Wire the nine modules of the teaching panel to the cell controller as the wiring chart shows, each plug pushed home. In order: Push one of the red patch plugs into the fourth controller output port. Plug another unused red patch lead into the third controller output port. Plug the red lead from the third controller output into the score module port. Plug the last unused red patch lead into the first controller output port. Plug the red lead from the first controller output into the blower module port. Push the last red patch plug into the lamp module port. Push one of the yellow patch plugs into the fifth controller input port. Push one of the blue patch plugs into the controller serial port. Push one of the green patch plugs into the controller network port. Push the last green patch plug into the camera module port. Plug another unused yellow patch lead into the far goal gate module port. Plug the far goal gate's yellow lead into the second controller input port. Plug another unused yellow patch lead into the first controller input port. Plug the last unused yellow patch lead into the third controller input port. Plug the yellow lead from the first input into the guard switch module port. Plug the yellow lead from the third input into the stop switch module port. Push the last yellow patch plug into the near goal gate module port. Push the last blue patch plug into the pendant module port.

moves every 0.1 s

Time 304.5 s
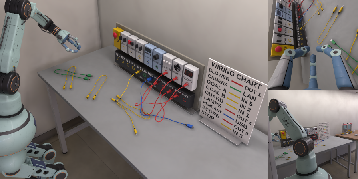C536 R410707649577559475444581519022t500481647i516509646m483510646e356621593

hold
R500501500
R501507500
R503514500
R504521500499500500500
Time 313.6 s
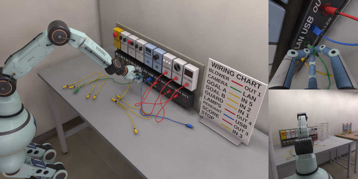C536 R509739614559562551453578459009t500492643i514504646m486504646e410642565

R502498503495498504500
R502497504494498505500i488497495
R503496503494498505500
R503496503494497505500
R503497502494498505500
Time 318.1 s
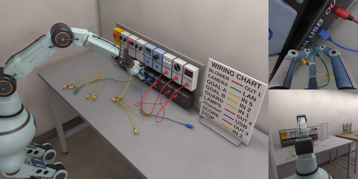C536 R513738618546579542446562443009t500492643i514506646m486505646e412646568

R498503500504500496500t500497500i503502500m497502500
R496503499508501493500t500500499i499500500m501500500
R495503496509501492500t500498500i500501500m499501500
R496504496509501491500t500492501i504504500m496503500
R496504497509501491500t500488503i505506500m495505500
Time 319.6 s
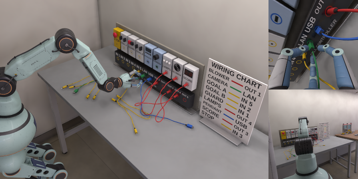C536 R508741614575523563483597485030t500477646i520511646m480511646e417652565

hold
hold
R501499501t500510500i491495500m509496500
R501499502t500505499i494497498m506497498
Rt500503500i497498500m503499500
Rt500505500i496498500m504498500
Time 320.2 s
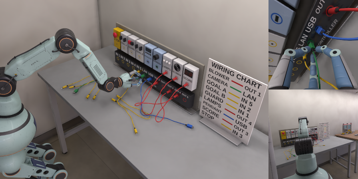C536 R508740614575522563483597486017t500483646i514508645m486508645e417652566

Rt500503500i498499501m502499501
Rt500504500i497498500
Rt500505500i496498500m504498500
Ri496498500m504498500
Rt500504500i496498500m504498500
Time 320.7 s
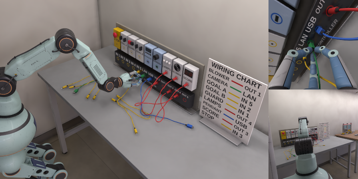C536 R508740614575522563483597486008t500489647i510506647m489507646e417652566

Rt500499500i496498500m504497500
R500500500t500499500i496498500m504497500
Ri499500500m504497500
R502500502t500510495i489494493m511494493
R505500504t500520489i478487483m522487483
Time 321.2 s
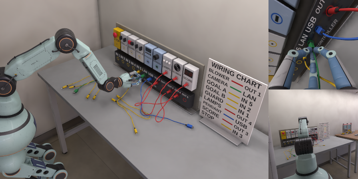C536 R508740614575523563483597486003t500489646i508504647m492504647e417652566

R506499505t500526483i470483473m530483473
R508499506t500525484i470483474m529483474
R509500508i471483475
R508501508m529483475
R508501508
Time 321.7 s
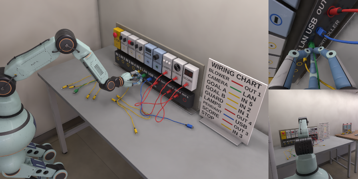C536 R510740615575523563483597486001t500492645i507504646m493505646e417653566

R509501509t500523485
R510501510
hold
hold
hold
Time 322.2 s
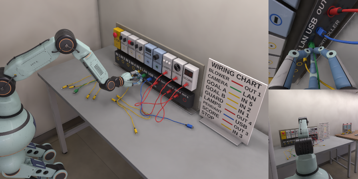C536 R510740616575523563483597486001t500492645i507505645m493505646e417653566

hold
R504501504
R499502500
R498502499
hold
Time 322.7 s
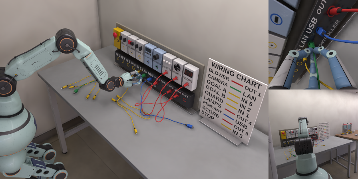C536 R509740615575522563483598486000t500492645i508504646m493504646e417653566

hold
R499501500
R499501500t500522486i472484477m527484477
Rt500512492i482490487m516490487
R500501500t500495499i501501497m498501497
Rt500486501i511507501m487507501
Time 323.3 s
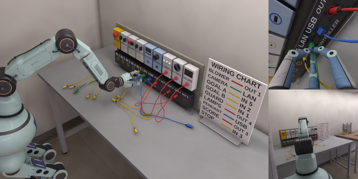C536 R509740615575522563483597486004t500489645i509504645m492504645e417653566

Rt500485501i513509501m485509501
Rt500487502i513508503m486508503
R500499500t500496501i506504501m494504501
Ri501501500m498502500
Rt500502500m499501500
R499498499i499499500
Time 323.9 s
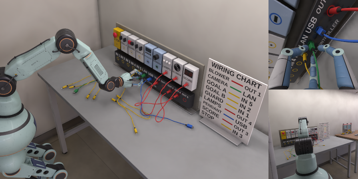C536 R509740615575522563483597486032t500476647i521512647m479512646e417653566

R497492497m500500501
R493485495499498499500
R487479494498496498500m501499500
R483478495497493497500m502499500
R481483498495489495500
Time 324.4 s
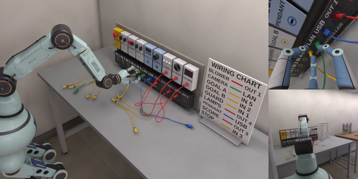C536 R504732613572522566486597482031t500477647i520511647m479512647e413645563

R481491501494485494500
R481494503494484494500
R481496503495484494500t500501500i499500500
R482496503495484493500
R483496503495484493500
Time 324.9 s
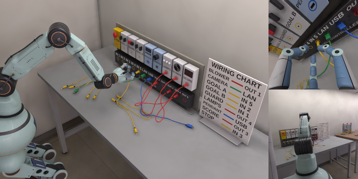C536 R493728615554523581505595470029t500478647i519511647m480512647e412641559

R484496502496484493500
R484496503496484493500t500501500m501499500
R484497503496484494500i500499500
R485497502496484494500
R485496502496484493500
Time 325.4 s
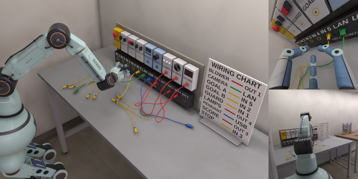C536 R483726616531525592526591467027t500479647i519511647m481511647e412641555

R485496502496484493500i499500500
R485496502496484493500
R486496502496484493500
R486496502496484493500
R486497502496485493500t500501500m501500500
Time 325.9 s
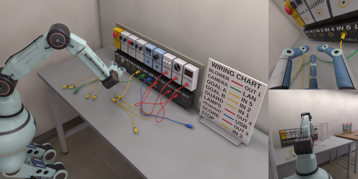C536 R474724618506529595548583471026t500479647i518511647m481511647e412641554

R486497503496484493500
R486496503496484493500
R487497503496484493500
R487497503496484493500i499499500
R488497503496484494500
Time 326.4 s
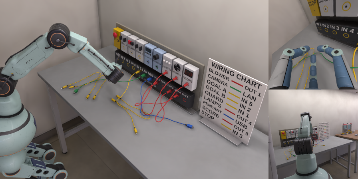C536 R466723619483538591566573482025t500480647i518511647m482511647e412641556

R487497502495485494500
R486499501495484494500
R486501500495484494500
R486503499494484495500
R485504498494484496500
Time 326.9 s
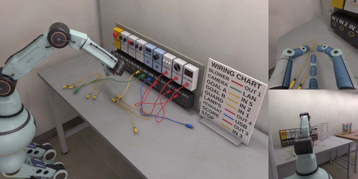C536 R458723619462549579577564497024t500480647i517510647m482511647e412641558

R485506498494484496500
R485506498494484496500m501499500
R485506498494484497500
R485505498493484497500
R485506498493483497500
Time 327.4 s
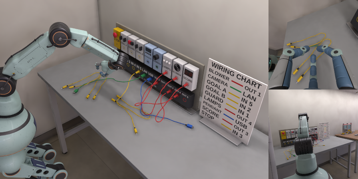C536 R449727617445560558580559513024t500480647i517510647m483510647e411643563

R486506498493484497500
R486506498493484498500
R486505498493484498500
R486506498493484498500
R486506498493484498500
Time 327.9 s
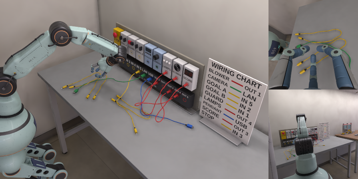C536 R441730615435569531576558530023t500480647i517510647m483510647e410645570

R486505499493484499500
R486505499492484499500t500501500
R486506499492484499500
R485506499492485500500
R485506499492484500500
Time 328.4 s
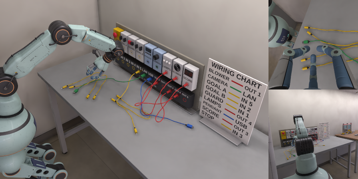C536 R433733613431572501566562542023t500481647i517510647m483510647e408647578

R486505499492484500500
R486505500492485500500
R486505499492485501500
R486506499491484501500
R486506498491484501500
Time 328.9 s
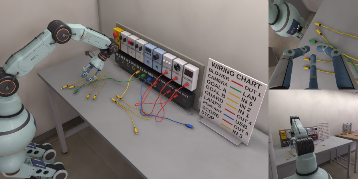C536 R425736612435570469551570550023t500481647i517510647m483510647e404650587

R487505498491485501500
R487506498491485501500
R487507499491485501500
R486507499491486501500i499500500
R486508499490486501500
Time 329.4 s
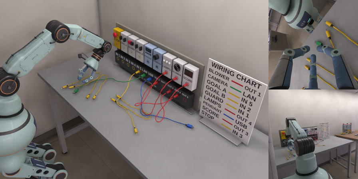C536 R418739610446561441536579550023t500481647i517510647m483510647e400654596

R488511499491486501500
R490516499493488501500
R492519499494492501500
R496518500497496501500
R499514500
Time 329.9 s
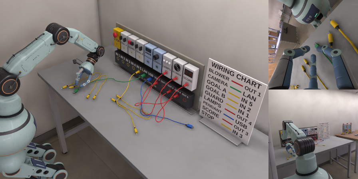C536 R414748609458551426525586545022t500481647i516510646m483510647e397661604

R500508500
hold
hold
hold
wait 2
R496500494499503500500
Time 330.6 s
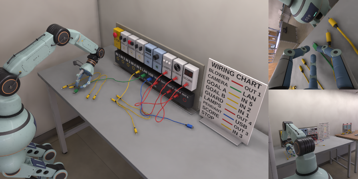C536 R413750609457552426525586545022t500481647i516510646m483510647e397662604

R492501488499506500500
R493504489
R496508493
R498509497
R500509500
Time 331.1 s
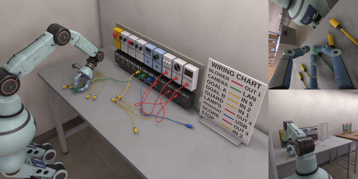C536 R411753605454551427527586543022t500481647i516510646m483510647e398661602

R500509500
R500507500
R500504500m500501500
Ri501503501m500503500
Ri501504501m500504500
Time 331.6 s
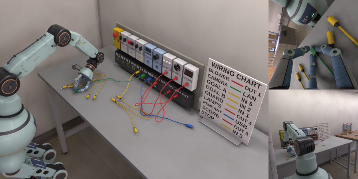C536 R411755605454551428528586543020t500481647i516506646m484506646e399663603

R500502499500500500500i501505501m500505501
Rm500506501
Ri501506501
Rt500505500i496502501m504502501
Ri496501501m504501501
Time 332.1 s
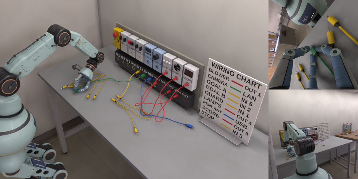C536 R411755605454552428528586544018t500483647i516506646m485506646e399662603

Rt500503500i497502500m502502500
Rt500504499i494500498m506499498
Rt500507497i489497495m511497495
Rt500509496i487496494m513496494
Rt500506497
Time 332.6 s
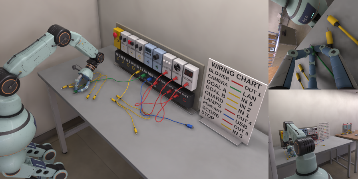C536 R411755604454552428528586543009t500492644i514504646m486504646e399663603

Ri487497495
Rt500493504i498503501m502503501
Rt500492504i497504501m502504501
Rt500492504m503504501
Rt500498501i496504500m504505500
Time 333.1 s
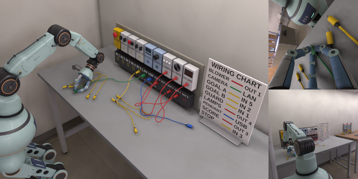C536 R411755604454551428528586543015t500484648i515505647m485505647e399663603

Ri495505500m505505500
R500499500t500502499i494505499
R500493500m506505499
R501485500501502499500i493505498m506505498
R504477500503505497500i493502498m507502498
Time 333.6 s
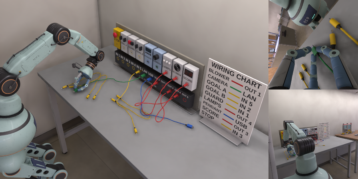C536 R411750605453553429530585544017t500486647i514511648m485511648e398660602

R508474499505508496500i493500497m507500497
R512479500506512495500i492498497m508499497
R515484501507514494500i492497497m509498497
R515489501507515494500i492497496m509497496
R515490501507515494500i491496496m509496496
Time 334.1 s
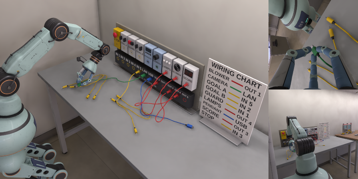C536 R418741605444566449549575544016t500486647i514510648m486510648e400649592

R515491500507515494500m510496495
R515491500507515494500i490496496m510496495
R515490501507515494500m511496495
R515490501506516495500i489497495
R515491501506516495500
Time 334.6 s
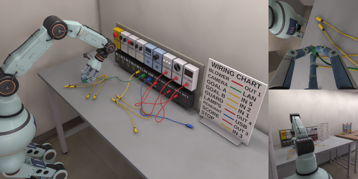C536 R426736606441577475568564535014t500486647i514507647m486507647e402642583

R515491501506516495500m512498495
R515490501506516495500i489498495
R515490500506516495500i488498495m513498495
R516490501506516495500
R516491500505516495500m514498494
